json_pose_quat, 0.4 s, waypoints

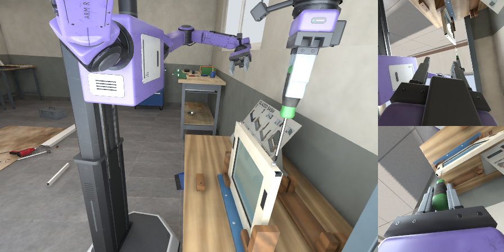R 506 -301 443, -1 -1 -100, 20 98 -1, 30. L 461 220 439, -12 -85 -52, 89 -33 33, 55. Base. Camera 353 -678 496, -11 92 -37, 99 13 5
{"right": {"position": [0.506, -0.301, 0.443], "rotation": [0.003, -0.100, -0.995, 0.005], "gripper": 0.030}, "left": {"position": [0.461, 0.220, 0.439], "rotation": [0.388, 0.757, 0.432, -0.299], "gripper": 0.055}, "base": [0.000, 0.000, 0.000]}

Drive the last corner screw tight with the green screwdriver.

{"right": {"position": [0.505, -0.300, 0.443], "rotation": [-0.001, 0.451, -0.892, 0.006], "gripper": 0.000}}
